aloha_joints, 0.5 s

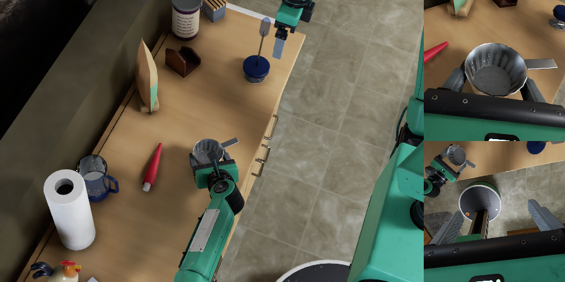R joints -16 142 44 94 -39 99 -143, 477 -280 451, 0 0 -100, 0 -100 0, 110. L joints 83 22 -102 108 -158 35 69, 584 -131 51, 51 -72 -47, -82 -58 0, 79. Torso joints 581. Camera 357 703 1542, 13 -50 -85, -93 -37 7
[1.451, 0.380, -1.783, 1.891, -2.765, 0.618, 1.209, 0.71, -0.279, 2.478, 0.764, 1.644, -0.677, 1.725, -2.504, 1.00, 0.581]

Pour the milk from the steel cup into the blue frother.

[1.343, 0.388, -1.726, 1.875, -2.791, 0.624, 1.129, 0.63, -0.278, 2.480, 0.765, 1.638, -0.675, 1.730, -2.506, 1.00, 0.579]
